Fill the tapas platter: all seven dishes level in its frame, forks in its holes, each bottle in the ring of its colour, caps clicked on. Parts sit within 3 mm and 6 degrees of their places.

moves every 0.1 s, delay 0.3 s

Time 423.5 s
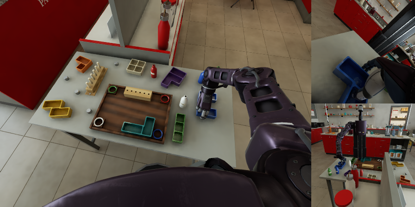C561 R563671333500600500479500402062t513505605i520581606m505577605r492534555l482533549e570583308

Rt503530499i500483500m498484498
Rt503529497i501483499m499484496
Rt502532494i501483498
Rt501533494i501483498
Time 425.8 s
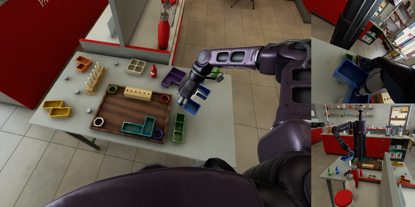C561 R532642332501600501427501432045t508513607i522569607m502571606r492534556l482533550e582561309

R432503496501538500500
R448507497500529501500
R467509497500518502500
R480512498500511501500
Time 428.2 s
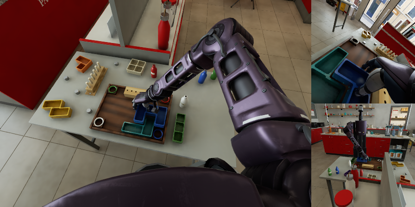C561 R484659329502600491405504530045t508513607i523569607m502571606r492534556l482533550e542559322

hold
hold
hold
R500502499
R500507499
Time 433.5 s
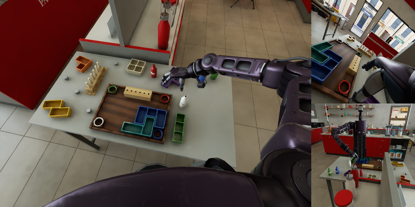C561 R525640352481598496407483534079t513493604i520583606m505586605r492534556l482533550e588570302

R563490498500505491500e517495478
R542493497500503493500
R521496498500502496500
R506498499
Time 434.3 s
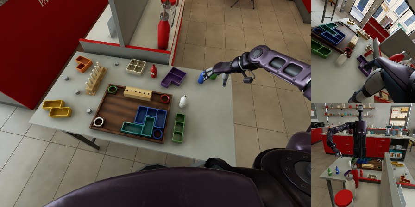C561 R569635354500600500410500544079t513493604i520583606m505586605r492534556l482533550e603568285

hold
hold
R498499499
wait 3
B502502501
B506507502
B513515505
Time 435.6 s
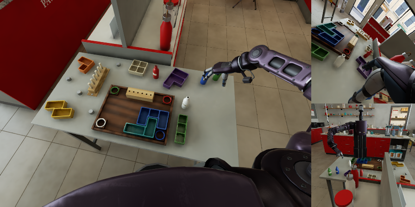C561 R568635354499600500410499544079t513493604i520583606m505586605r492534556l482533550e602568286

B542548516
B545551517
B546553517
B547554518
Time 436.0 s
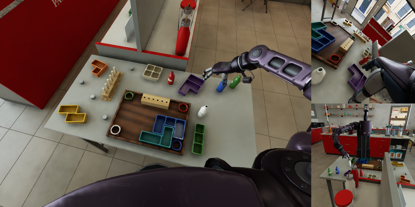C561 R568635354500600500410500544079t513493604i520583606m505586605r492534556l482533550e606568283

B547554518
B545552517
B543549516
B539544515
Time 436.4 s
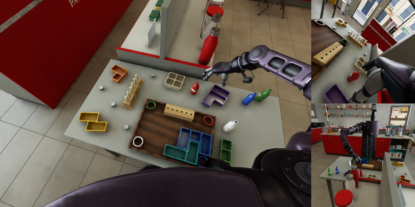C561 R569635354500600500410500544079t513493604i520583606m505586605r492534556l482533550e607568282

B535539513
B529533511
B523526508
B516518506
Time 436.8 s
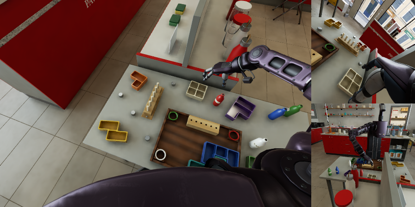C561 R569635354500600500410500544079t513493604i520583606m505586605r492534556l482533550e604568285

B509510503
hold
hold
hold
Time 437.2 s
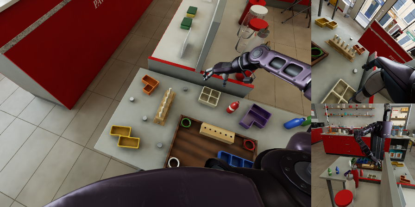C561 R569635353500600500410500544079t513493604i520583606m505586605r492534556l482533550e605568284

hold
hold
hold
hold
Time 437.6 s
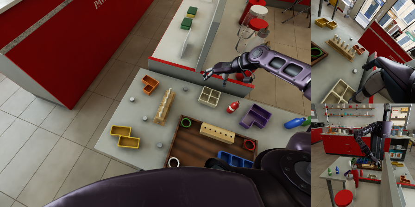C561 R569635354500600500410500544079t513493604i520583606m505586605r492534556l482533550e603568286

hold
hold
hold
R499500499
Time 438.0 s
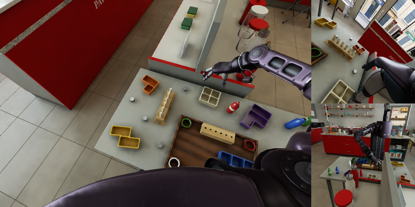C561 R569635354500600500410500544079t513493604i520583606m505586605r492534556l482533550e603568285

R499503499
R500513499
R499525499
R500537499
R499544499
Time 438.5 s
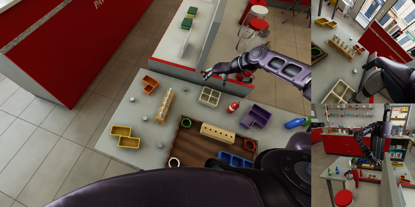C561 R569636354500600500410500544079t513493604i520583606m505586605r492534556l482533550e603568285

R500547499
R499544498
R499532499
R499520499
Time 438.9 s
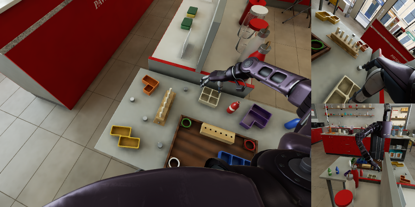C561 R569653354499600500410500544079t513493604i520583606m505586605r492534556l482533550e598578288

hold
R499502499
hold
hold
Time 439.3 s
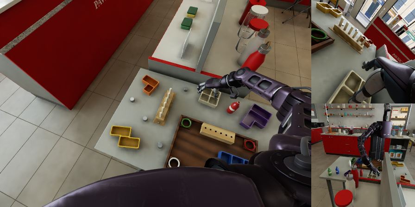C561 R569662353500600500410500544079t513493604i520583606m505586605r492534556l482533550e594583289

R499503499t500505500i500499499m500496500
R499508499i500499499
R499515499t500505500i500500499m500495500
R499518499500501499500i501503499m500496500
R498517499i501504498
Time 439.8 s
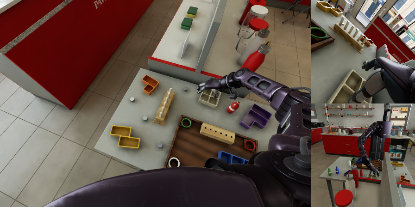C561 R569664354500600500410500544072t513497605i519580607m505583605r492534556l482533550e592585290

R499512499i500506498m501500500
R499506499t500511501i500503500m500496500r500500499l500500499
Rt499500500i500504498m500499500r500500499l501500500
R499500499t500498500i500502499r500500499
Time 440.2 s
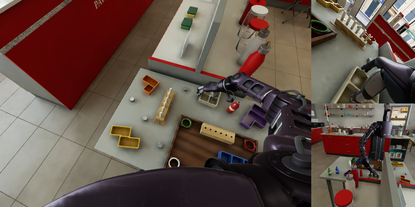C561 R569670353500600500411500545068t513499605i520580607m505579605r492534556l482533550e588589291

Rt500495499i500499499m500502500r500500501l500500501
Rt500498500m500501500
Rt502512500i498493501m498487500
Rt503525500i498483501m498488501
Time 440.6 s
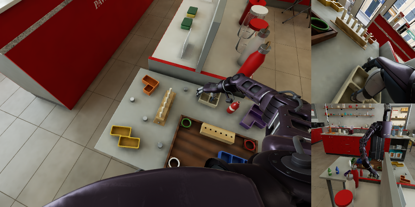C561 R569671353500600500411500545068t513500605i520582606m505578605r492534555l482533550e588590291

Rt504533498i500486501m498484498
Rt503529497i501483499m499484496
Rt503533494i502483498
Rt501533493
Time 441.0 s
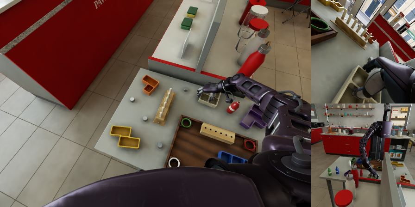C561 R569671353501600500411501545047t514512606i518571607m503571606r492534556l482533550e588590291

Rt500533493i502483498m500484496
Rt498533493i501483498
hold
hold
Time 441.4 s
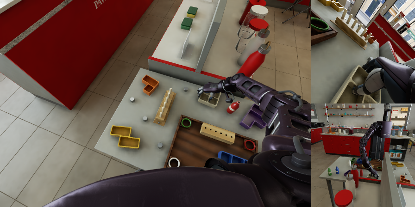C561 R569671353501600500411501545045t515513607i521570607m502570606r492534556l482533550e588589291

R499493498e506493499
R498484496e514486496
R496469486e530473485
R492457471500499500500
R488452451500498500500
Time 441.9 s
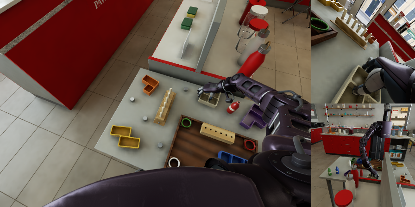C561 R569670353501600500411501545045t513512607i522570607m502570606r492534556l482533550e590587291

R485457439500497501500
R483472432500497501500
R482485431
R481495431499497500500
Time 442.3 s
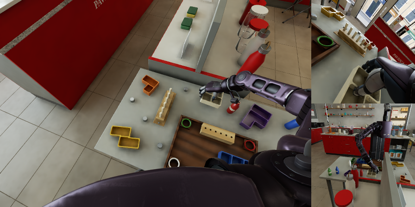C561 R566655341501600500410501543045t511512607i522569607m502570606r492534556l482533550e606572278

R482498432499497500500
R483499435
R484499439500498500500
R484499446500498500500
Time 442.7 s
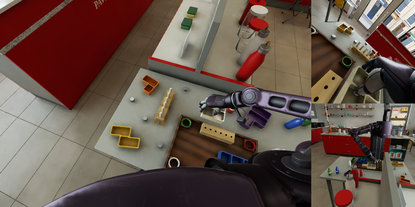C561 R560650315501600500408501540045t511512607i522569607m502570606r492534556l482533550e613562267

R485499453499498500500
R487500457499498500500
R488503459
R489508461500498500500
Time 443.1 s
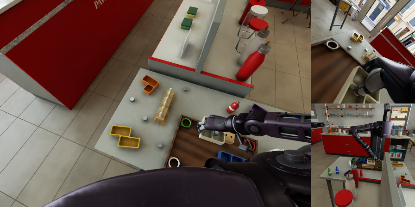C561 R555650295501600501408501538045t511512607i522569607m502570606r492534556l482533550e615558262

R490512466
R493513477
R496512488
R498507497500500500500
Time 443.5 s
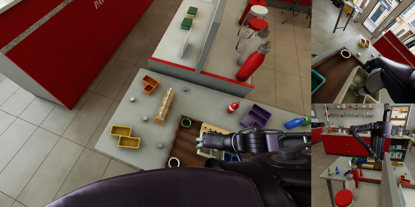C561 R551651279501600500407501536045t511512607i522569607m502570606r492534556l482533550e615557260

R499503500
hold
hold
R499499500
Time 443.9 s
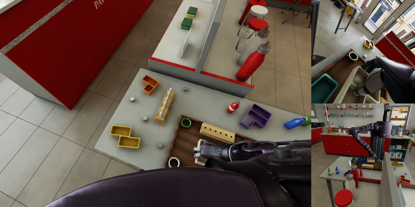C561 R550655273501600500407501536045t511512607i522569607m502570606r492534556l482533550e615561260

R499500500501500499500
R499502500502502498500
R498504500502503497500
R498506500503505496500
R498507499503504496500
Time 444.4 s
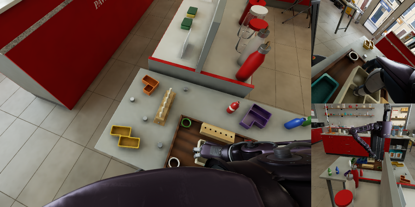C561 R550656273501600500407501536045t511512607i522569607m502570606r492534556l482533550e615562260

R498507500
R498510500
R499514500e497510505
R500516499
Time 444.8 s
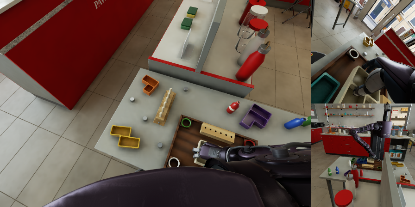C561 R549658273506600504409504541045t511512607i522569607m502570606r492534556l482533550e614565261

R500516499
R500513498
R499509499
hold
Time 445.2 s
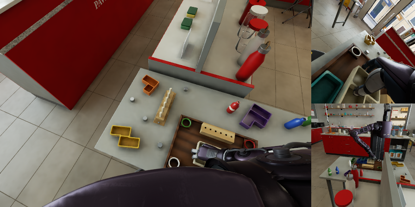C561 R549664273506600504409504541045t511512607i522569607m502570606r492534556l482533550e612570262

hold
R499500500
hold
hold
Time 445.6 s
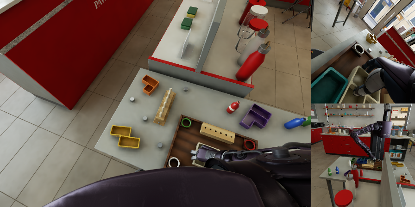C561 R550667272506600504409504541045t511512607i522569607m502570606r492534556l482533550e612572262

R499500500500501500500t501526496i499488499m500488497
Rt500509500i500496500m500496500
Rt500499500i500501500m500501500
Rt500497500i500503500m500503500
Rt500496500i500505501m499505500
Rt501488498i499510500m501516499
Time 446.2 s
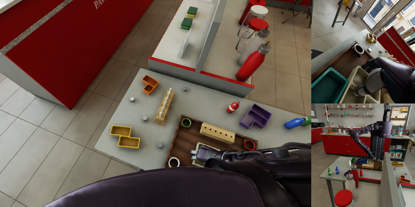C561 R550667272506600504409503542046t511511607i522569607m502571606r492534556l482533550e612572262

Rt502485497i498511499m502513499
Rt502489498i498509498
Rm502501500
Rt500498500
Rt500499500
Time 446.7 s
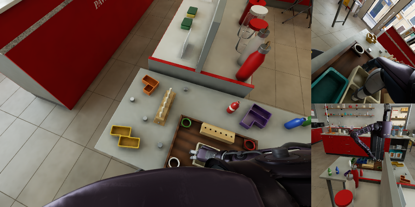C561 R550667272506600504409504542073t512498605i521582606m504586605r492534556l482533550e612572262

hold
Rt500499500
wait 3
R499500501
hold
hold
R499500501
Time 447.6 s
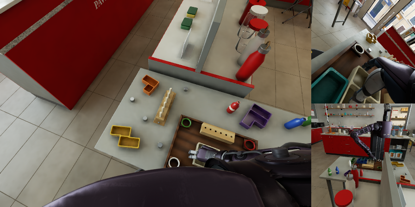C561 R550667272506600504409504542080t512493604i520585605m505585606r492534556l482533550e612572262

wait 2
R499491500
R501482501
R508473507500505500500
R519471514500512500500
R536480525499523501500
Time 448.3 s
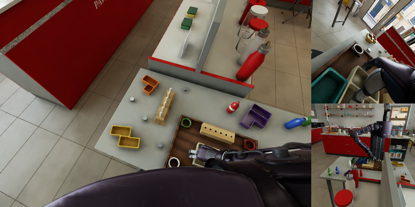C561 R550665272506600504409504542080t512493604i520585605m505585606r492534556l482533550e612571262

R549491535499532501500
R559498542500538501500
R562500545500539501500
R562500544500539502500
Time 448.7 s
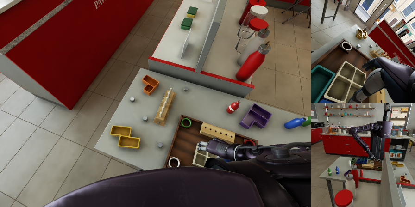C561 R562656281506600501423504564080t512493604i520585605m505585606r492534556l482533550e616557259

R563500544501540501500
R561499543501540501500
R563500543501540501500
R563500544501540501500
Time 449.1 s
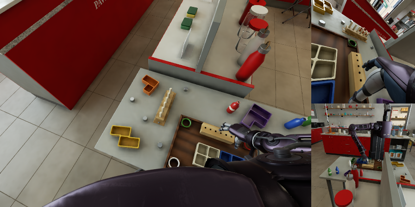C561 R583656295504600499459503591080t512493604i520585605m505585606r492534556l482533550e616552258

R562500544501540500500
R562500544501540500500
R561501543501540500500
R555505539501536500500
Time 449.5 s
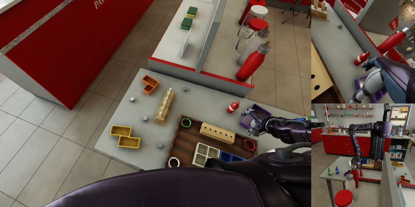C561 R611656314501600499517501599080t512493604i520585605m505585606r492534556l482533550e615554259

R547511533501531500500
R530515522501520499500e488526522
R514515511500511499500e490519517
R503510504
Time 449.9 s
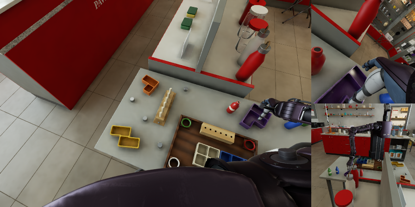C561 R631657327499600500557501582080t512493604i520585605m505585606r492534556l482533550e614561263

hold
hold
hold
hold
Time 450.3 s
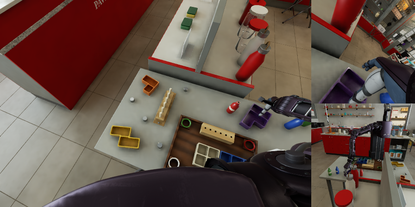C561 R637662332500600500568500574080t512493604i520585605m505585606r492534556l482533550e610569269

R498504500t500504500i500495500m500496500
R498508500
R498515499t500503500i500495500m500496500
R498519499m500497500
R498518499
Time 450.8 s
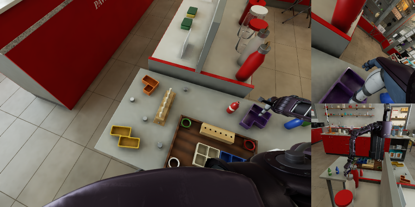C561 R637664332500600500568500574076t512494604i520582606m505584606r492534556l482533550e610570270

R498513500
Rt500502499
Rt500503501i499498501m500498500r500500499l501500499
Rt500513501i499493500m500492499r500500498l501500498
